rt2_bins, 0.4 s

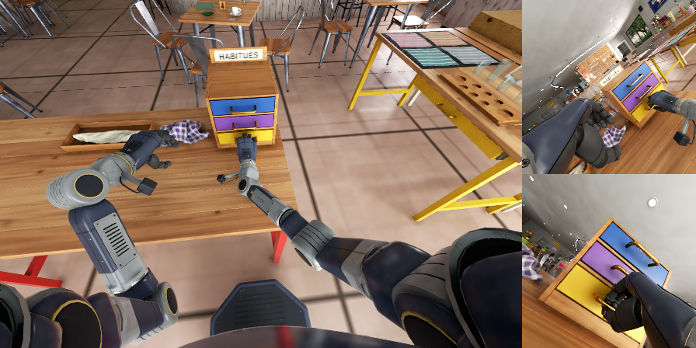R 705 15 60, 85 0 -53, 53 1 85, 0, tips 16 41 122, 21 50 123, 4 51 122, -12 53 121, -27 56 109. L 503 219 240, 47 -17 -86, -81 29 -50, 40, tips 15 -19 124, 21 -74 126, 4 -74 125, -13 -75 122, -28 -76 109. Base. Head -6 54. Camera 107 -6 662, 58 -6 -82, -10 -100 0

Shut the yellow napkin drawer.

0 130 128 128 128 128 128 255 129 129 128 128 128 128 128 128 128 128 129 129 128 128 128 128 128 128 128 128 128 148 128 128 128 128 128 128 128 128 128 128 128 128 128 128 128 128 128 128 128 128
